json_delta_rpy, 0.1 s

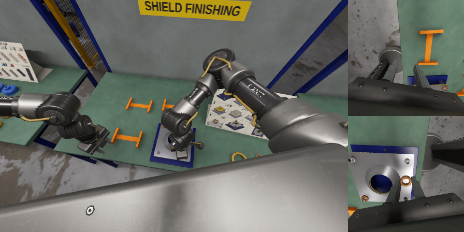R 290 -73 132, 0 0 -100, -100 7 0, 29. L 362 279 192, 0 0 -100, 82 -57 0, 42. Base. Head -10 58. Camera 118 -12 773, 52 -9 -85, -17 -98 0

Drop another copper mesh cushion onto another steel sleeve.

{"right": {"position": {"x": 6.8, "y": 20.9, "z": 1.4}, "rotation": {"roll": -0.4, "pitch": -0.1, "yaw": 0.7}, "grip": 0.00}}
